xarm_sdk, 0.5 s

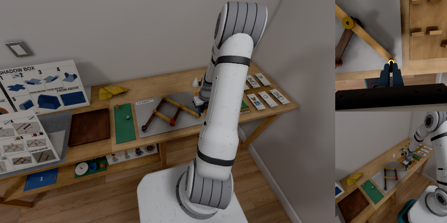R 472 -190 89, 0 0 -100, 1 -100 0, 6. Base. Head -14 53. Camera -4 132 803, 58 -14 -80, -24 -97 0
arm.set_servo_cartesian([472.1, -190.5, 89.3, 179.9, 0.0, 0.7])
arm.set_gripper_position(46)
base.move(0.0, 0.0, 0.0)
head.move(-13.9, 53.0)

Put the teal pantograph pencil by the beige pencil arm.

arm.set_servo_cartesian([472.5, -190.6, 87.3, 179.9, 0.0, 0.7])
arm.set_gripper_position(263)
